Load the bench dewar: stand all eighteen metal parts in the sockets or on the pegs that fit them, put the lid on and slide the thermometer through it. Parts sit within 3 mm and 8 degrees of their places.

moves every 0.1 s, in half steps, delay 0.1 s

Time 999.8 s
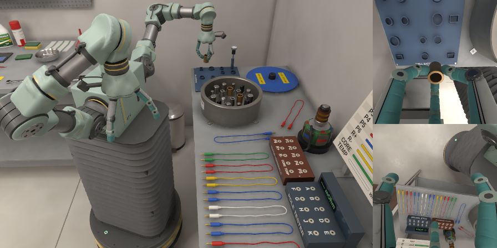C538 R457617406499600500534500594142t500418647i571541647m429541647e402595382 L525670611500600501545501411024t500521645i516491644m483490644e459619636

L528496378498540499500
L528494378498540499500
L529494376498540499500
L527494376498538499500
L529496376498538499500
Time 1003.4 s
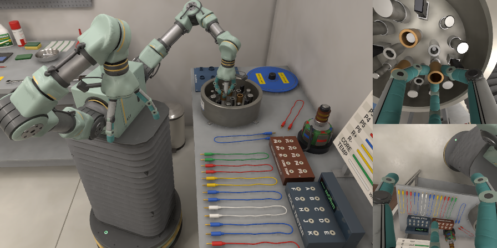C538 R457617406499600500534500594142t500418647i571541647m429541647e402595383 L542684541495600500494500400024t500521644i516491644m483490644e508606597

L499518502
L499516502
L499512502
hold
hold
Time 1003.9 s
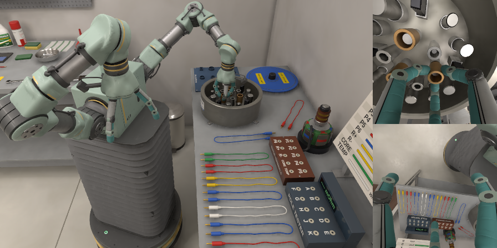C538 R457617406500600500534500594142t500418647i571541647m429541647e402595383 L542688541495600500494500400024t500521644i516491644m483491644e509608597

L499500502
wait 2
Lt500492497i492506496m509506496
Lt500499500i499500500m501500500
L500494500t500501500i501500500m500499500
L500488500
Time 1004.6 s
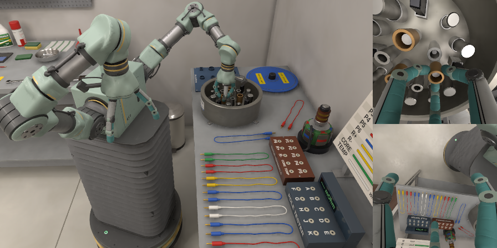C538 R457617406500600500534500594142t500418647i571541647m429541647e402595383 L542689541495600500494500400025t500522645i516491645m482491645e509608597

L498474499m501500499
L497458501
L497440501t500498499e485482501
L495426502i499500499m502502499
L497418508500496500500t500508501i509494501m492496501
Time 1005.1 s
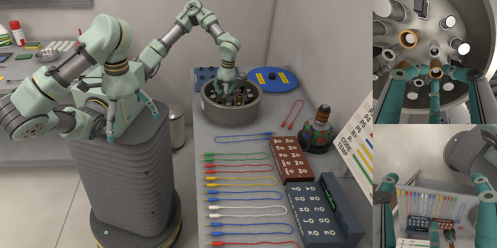C538 R457617406499600500534500594142t500418647i571541647m429541647e402595383 L543684541495600500494500400027t500523645i518491645m482490644e507606597

L504414518501486498500t500510502i510493502m490494502
L513422535501474496500t500509502i510494502m491494502
L523440549501464496500m494496501
L527458559502460494500
L529474560501460496500t500501500
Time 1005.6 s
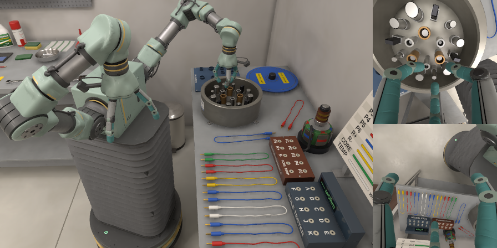C538 R457617406499600500534500594142t500418647i571541647m429541647e402595383 L544669545497600500505500400049t500533646i528484646m472484646e501600599

L525484554502466494500t500501500i501499500
L521488546501474496500
L517492536501482496500
L511494528501488498500
L506496517
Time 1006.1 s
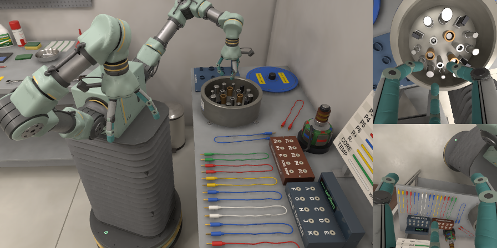C538 R457617406499600500534500594142t500418647i571541647m429541647e402595383 L549665555500600500526500403052t500534647i529483646m471483646e498600603

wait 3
L497498501
hold
B500501499
B500508493
B499520480
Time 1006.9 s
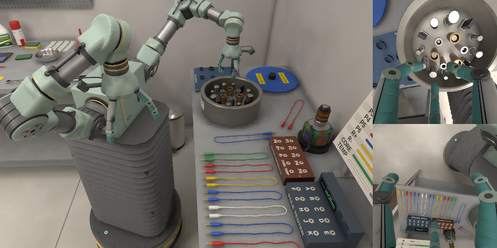C538 R457617406499600500534500594142t500418647i571541647m429541647e402595383 L551665557500600500530500405052t500534647i529483646m471483646e498601604

B499535465
B500549452
B500559444
B500563439
B500563438
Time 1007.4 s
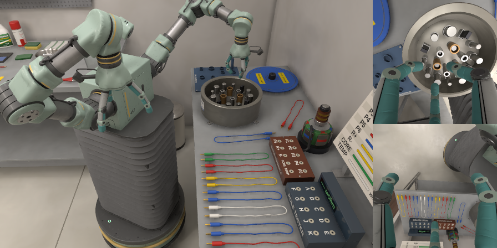C538 R451617416500600501544500590142t500418647i571541647m429541647e394594403 L560665557500600500520500402052t500534647i529483646m471483646e515601610

B501559442
B501552449
B500540461
B499525475
hold
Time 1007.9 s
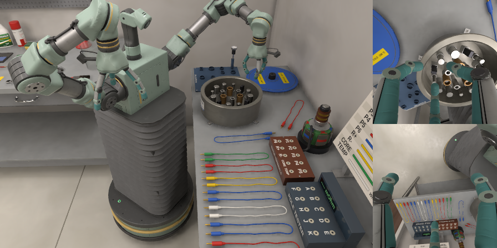C538 R445616440499600500562500579142t500418647i571541647m429541647e385595434 L581665555500600500499500400052t500534647i529483646m471483646e544600614

hold
hold
hold
hold
hold
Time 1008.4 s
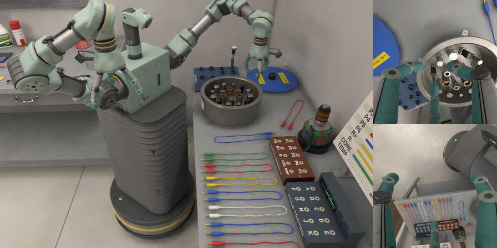C538 R443617440500600501563500578142t500418647i571541647m429541647e384595437 L581665553500600500497500400052t500534647i529483646m471483646e546600615

hold
hold
L496496499
hold
hold
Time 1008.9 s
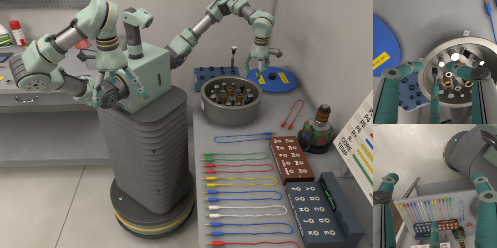C538 R444617441500600500563500578142t500418647i571541647m429541647e384595437 L582665554500600500497500400052t500534647i529483646m471483646e546601615

hold
L503498510
L507500515
L514502526
L520504537
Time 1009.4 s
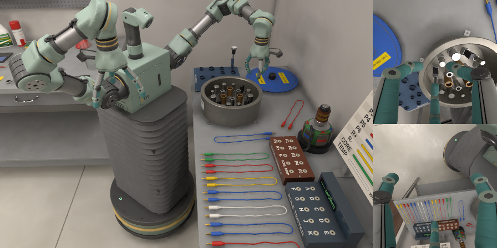C538 R444617441500600500563500578142t500418647i571541647m429541647e384595437 L582665555500600500497500400052t500534647i529483646m471483646e546601615

L530506552
L538508565
L548510577
L555512588
L561514595
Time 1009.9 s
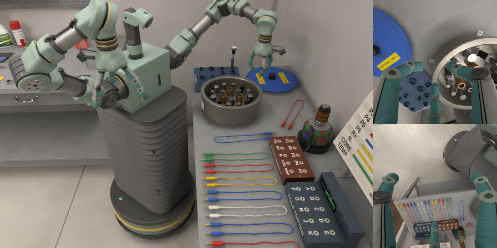C538 R444617441500600500563500578142t500418647i571541647m429541647e384595437 L589667566500600500497500400052t500534647i529483646m471483646e546604621

L563514600501502498500
L564516603e506534530
L566516605
L566518603
L568520604
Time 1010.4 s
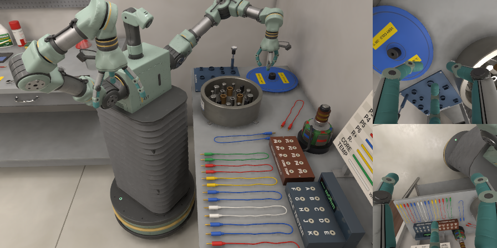C538 R444617441500600500563500578142t500418647i571541647m429541647e384595437 L602671586500600499497499400052t500534647i529483646m471483646e546610628

L567524601502502501500
L563528602
L555534595
L547538586
L540544570501500498500
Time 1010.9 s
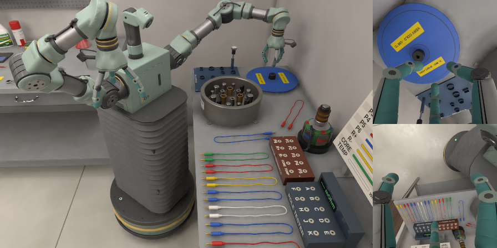C538 R444617441500600500563500578142t500418647i571541647m429541647e384595437 L615677606499600500496500400052t500534647i529483646m471483646e548615629

L532548557
L523552541
L514552526
L507546515
L502540507
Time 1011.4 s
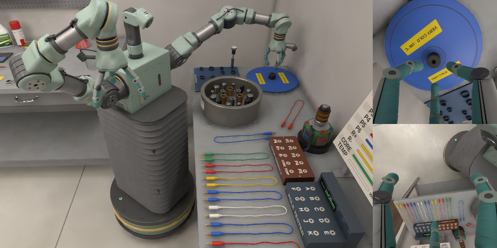C538 R444617441500600500563500578142t500418647i571541647m429541647e384595437 L622687616500600500496500400052t500534647i529483646m471483646e552622629

L499528502
L498520499
hold
hold
L496498499
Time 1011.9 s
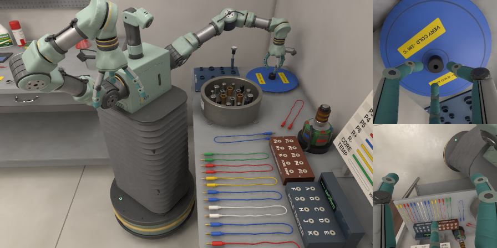C538 R444617441500600500563500578142t500418647i571541647m429541647e384595437 L622693617500600500496500400052t500534647i529483646m471483646e553626630

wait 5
L496494499
hold
hold
L496500499
L496508499
L498518499e505518504
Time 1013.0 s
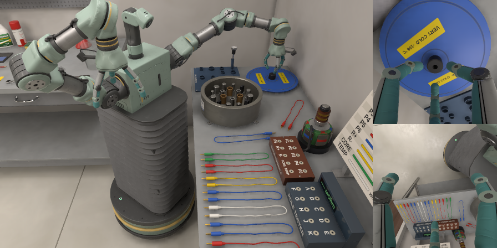C538 R444617441500600500563500578142t500418647i571541647m429541647e384595437 L622693616500600500496500400052t500534647i529483646m471483646e553626630

L498526499
L497532501
L496536499
L494536500
L494532498
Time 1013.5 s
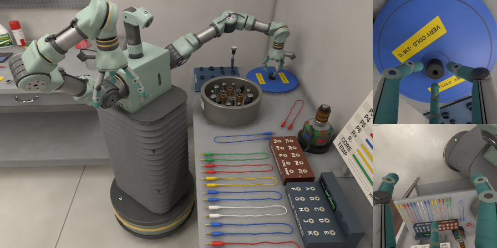C538 R444617441499600500563500578142t500418647i571541647m429541647e384595436 L622698616500600500496500400052t500534647i529483646m471483646e554629631

L496526500
L496520500
hold
hold
hold
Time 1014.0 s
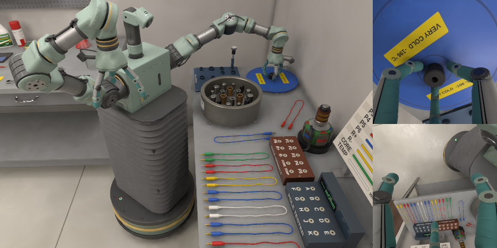C538 R444617441500600500563500578142t500418647i571541647m429541647e384595436 L622704616500600500496500400052t500534647i529483646m471483646e554632632

hold
L498496499t500496500i497502500m503502500
Lt500489500i490506500m510506500
Lt500493498i491506497m509505497
Lt500498500i499501500m501501500
Lt500495499i494503498m506503498
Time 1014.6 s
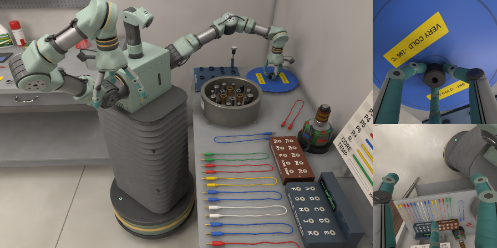C538 R444617441500600500563500578142t500418647i571541647m429541647e384595436 L622705616500600500496500400038t500527646i523487646m476487646e554632632

Lt500482494i479511491m521511491
Lt500472486i467519479m533519479
Lt500470483i464521474m536521474
Lt500472484i466521475m534520476
Lt500473485i467520476
L498490499i467520477m533519477
L498488499
L498484499
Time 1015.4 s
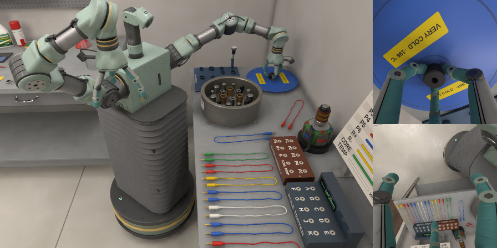C538 R444617441499600500563500578142t500418647i571541647m429541647e384595436 L622704616500600500496500400033t500524646i521487646m479488645e554632632

L498482499
L497482501
L496482500t500474486i468520477m532519478
L496484500
L496486499
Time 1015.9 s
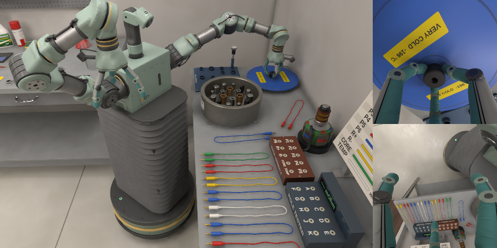C538 R444617441499600500563500578142t500418647i571541647m429541647e384595436 L622702617500600500496500400033t500524646i521487646m479488645e554631631

hold
hold
hold
L494488498
L492482497
L491470495
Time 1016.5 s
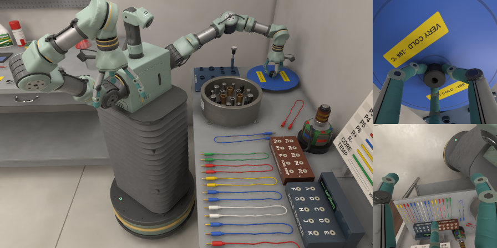C538 R444617441499600500563500578142t500418647i571541647m429541647e384595436 L622701616500600500496500400033t500524646i521487646m479488645e554630631

L489458494
L488446491
L484434490
L481424487
L476414483
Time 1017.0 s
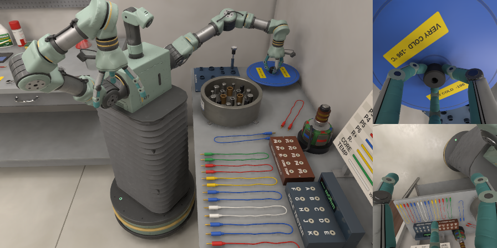C538 R444617441499600500563500578142t500418647i571541647m429541647e384595436 L621693615500600500496500400033t500524646i521487646m479488645e552627632

L472408479
L465404472
L456408463
L447414453e471456502
L437430445
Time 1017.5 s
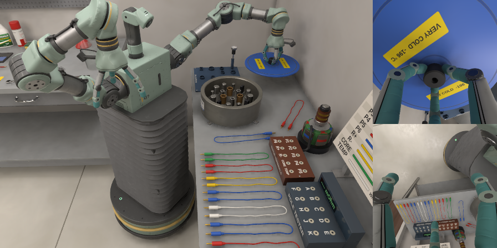C538 R444617441499600500563500578142t500418647i571541647m429541647e384595436 L615676610500600500496500400033t500524646i521487646m479488645e548617632

L429444438
L423464431
L421476426
L420488423
L420492423
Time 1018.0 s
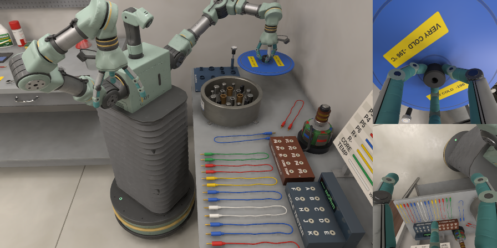C538 R444617441499600500563500578142t500418647i571541647m429541647e384595437 L601668597500600500496500400033t500524646i521487646m479488645e542611634

L420496422
L423498420e500496496
L421498420
L420500422
L420498423
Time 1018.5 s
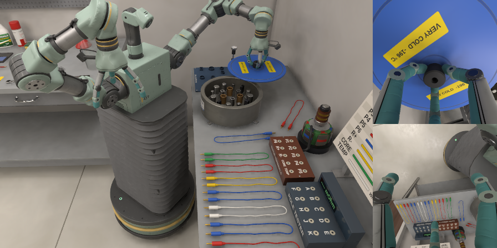C538 R444617441499600500563500578142t500418647i571541647m429541647e384595437 L588668582501600500496500400033t500524646i521487646m479488645e540609634

L417496425
L419494425
L419494425i468521478
L420496428m532518479
L422496429e511480457
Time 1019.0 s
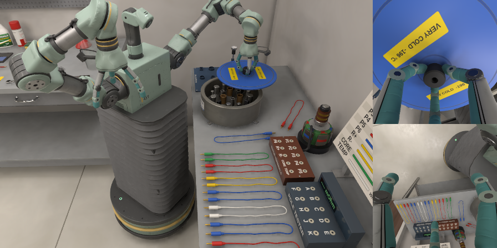C538 R444617441499600500563500578142t500418647i571541647m429541647e384595437 L572668567500600500496500400033t500524646i521487646m479488645e541605630

L427496433
L435496440
L443498447
L451502454
L458508459
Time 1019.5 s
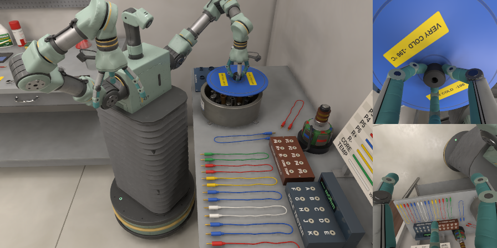C538 R444617441500600500563500578142t500418647i571541647m429541647e384595437 L559668553500600500496500400033t500524646i522487646m479488645e543600621

L464512465
L474518473
L482520485
L490518492
L494514498
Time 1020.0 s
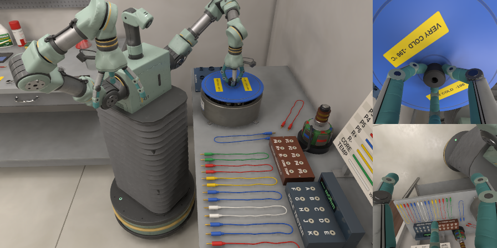C538 R444617441500600500563500578142t500418647i571541647m429541647e384595437 L552672546500600500496500400033t500524646i522487646m479488645e544598615

Lt500475486i469521478m530518479
hold
L499498502
hold
Lt500473485i467521476m532519478
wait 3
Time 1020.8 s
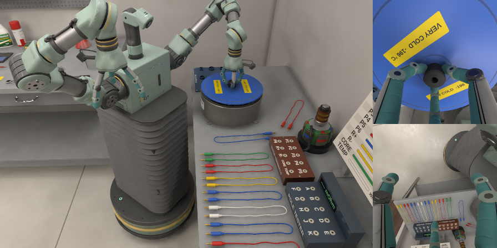C538 R444617441500600500563500578142t500418647i571541647m429541647e384595437 L552674546500600500496500400033t500524646i522488646m479488645e545599614

L499496502
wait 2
L499498504
L497502503499502497500
L497504503
L497506503
L497508501
L497510501
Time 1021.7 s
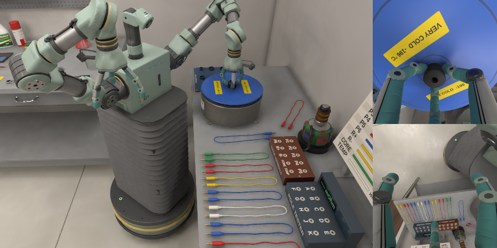C538 R444617441500600500563500578142t500418647i571541647m429541647e384595437 L552675546501600500495500400033t500524646i522488646m479488645e545600615

L498510499
L498508499
L497506501
L497504501
L497502503
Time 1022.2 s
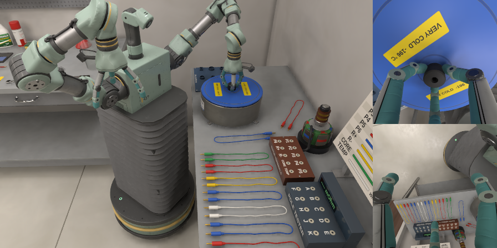C538 R444617441500600500563500578142t500418647i571541647m429541647e384595437 L552678546501600500495500400033t500524646i522488646m479488645e546600614

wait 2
L499502502
hold
L499506502
L499508502
L499512502
L499514502i466522475
L499516502
L501516503t501472485m532520477
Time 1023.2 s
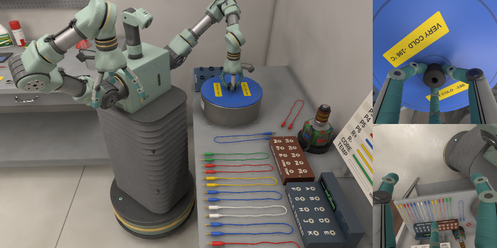C538 R444617441500600500563500578142t500418647i571541647m429541647e384595437 L552678546502600499495499400033t500523645i522487645m480488645e547601614

Lt500472484i465520475m534520476
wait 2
L501512503i465521475
L500506504
L500500504
L500498504t500478489i472517483m527516484
Lt500492497i489506496m510506496
L499498504t500501500i500499500m500499500
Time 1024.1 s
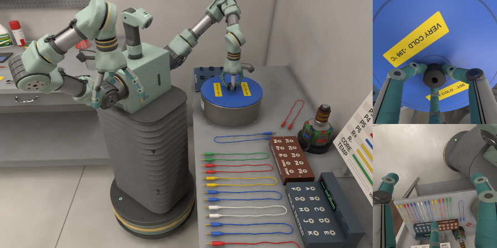C538 R444617441500600500563500578142t500418647i571541647m429541647e385595437 L552678546501600500495500400033t500524645i522487645m479488645e546601614

Lt500501500i501499500m499499500
Lt500502500i502498500m498498500
Lt500503500i503498500m497498500
L499498502t500507500i506497500m493496500
Lt500508501m492496501
Lt500505501i505498501m492496501
Lm493497501
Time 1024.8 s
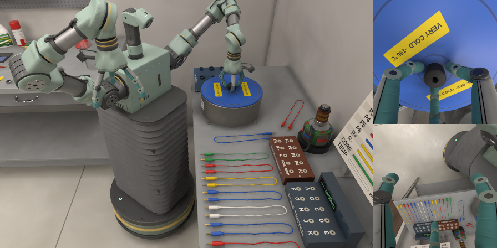C538 R444617441500600500563500578142t500418647i571541647m429541647e384595437 L552678546501600500495500400049t500533646i528483646m472484646e546601614

Li501500500
Lm496498501
hold
Lm498499501
Lm499499501
hold
Lm500500502
L499496502
L499488502m500500501
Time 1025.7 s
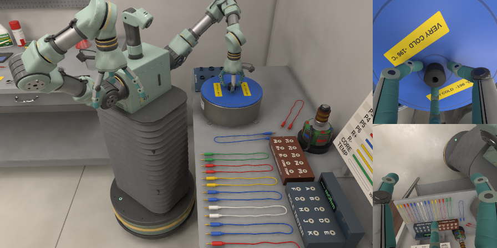C538 R444617441500600500563500578142t500418647i571541647m429541647e384595437 L552678546501600500495500400055t500535647i530483646m468482647e546600614

L499476502
L499458504m501500500e492490505
L497442508m501501499
L501430515
L505432538500498500500m501501499
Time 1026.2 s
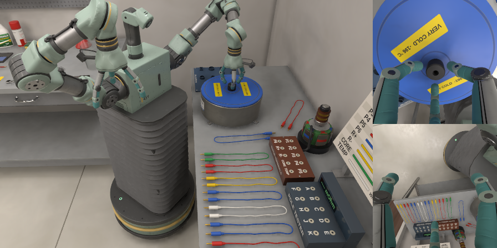C538 R444617441500600500563500578142t500418647i571541647m429541647e384595437 L552672547501600500495500400055t500535647i530483646m469482647e545599615

L511446568500494500500
L515464599500488500500
L516482619500482500500
L516492630500478500500
L517498632502474501500e465570606
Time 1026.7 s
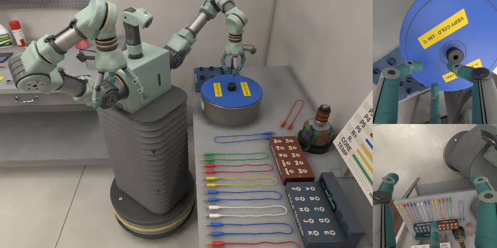C538 R444617441500600500563500578142t500418647i571541647m429541647e384595436 L554663562501600499501499400054t500535647i530483646m470483647e538601629

L518500630502470501500
L521502629502466501500
L521502629502464501500
L519500628503462499500
L519498628503462499500
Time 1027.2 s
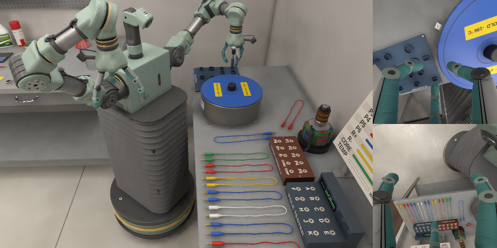C538 R444617441500600500563500578142t500418647i571541647m429541647e385595437 L558663585501600498520498402054t500535647i530483646m470483647e530616650

L517498628503462499500
L518500630503462499500
L517498632502464501500
L519498633502466501500
L519496633502468501500
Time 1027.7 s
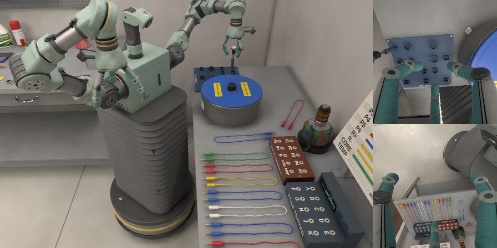C538 R444617441500600500563500578142t500418647i571541647m429541647e385595437 L562664613501600498546498411054t500535647i530483646m470483647e515621661

L519496628503472499500
L516496623503478499500e451490512
L514498614503484499500
L515500604
L515502591
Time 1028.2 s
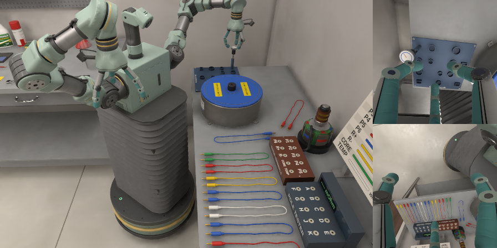C538 R444617441500600500563500578142t500418647i571541647m429541647e385595437 L566664637501600499560498420054t500535647i530483646m470483647e503618665

L512506577
L509512561
L506518547
L503520533
L499520519
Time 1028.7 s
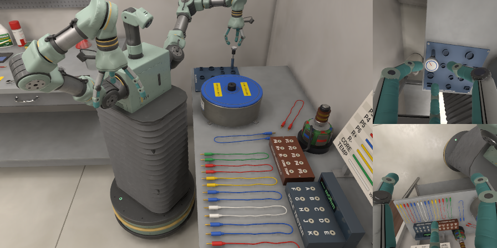C538 R444617441500600500563500578142t500418647i571541647m429541647e385595437 L569666651501600499561499421054t500535647i530483646m470483647e500618665

L499514508
hold
hold
hold
hold
hold
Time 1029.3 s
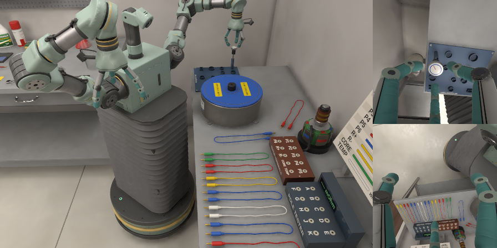C538 R444617441500600500563500578142t500418647i571541647m429541647e385595437 L569669653501600499561499421054t500535647i530483646m470483647e500619666

hold
L496498499
hold
hold
L496496500
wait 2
L496500499
L499506497
L499516497502500501500
L499524497e506520507
L498532499
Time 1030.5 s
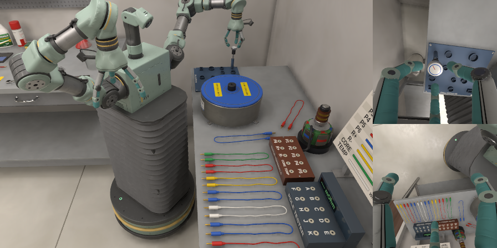C538 R444617441500600500563500578142t500418647i571541647m429541647e385595437 L569670653501600500561499421054t500535647i530483646m470483647e500620666

L497534501
L497534501500502500500
L497530501
L498524499
L498518499
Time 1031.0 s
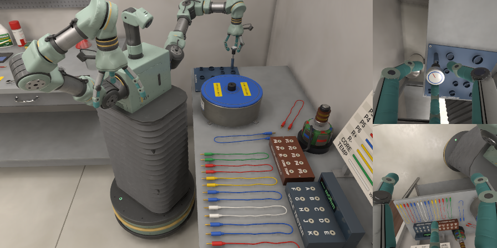C538 R444617441500600500563500578142t500418647i571541647m429541647e385595437 L569677653500600500561500421054t500535647i530483646m470483647e500624668

L498510499
hold
hold
hold
Lt500495500i497501500m504502500
Lt500488500i490505500m510506500
